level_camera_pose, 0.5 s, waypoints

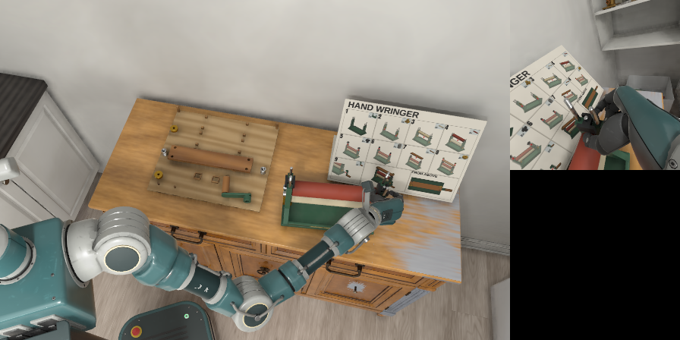R 352 1062 507, 9 64 77, 99 1 -12, 22, tips 15 21 124, 15 72 125, 6 43 67, -10 42 59, -22 41 53. Base. Camera 1256, -2 88 48, 100 2 0
R588766377509564577599501488022t500500500i500500500m500500500r500500500l500500500 B500500500

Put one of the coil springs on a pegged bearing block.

R585757365509564577599501488010t501509499i500491499m500500507r500499506l501498505
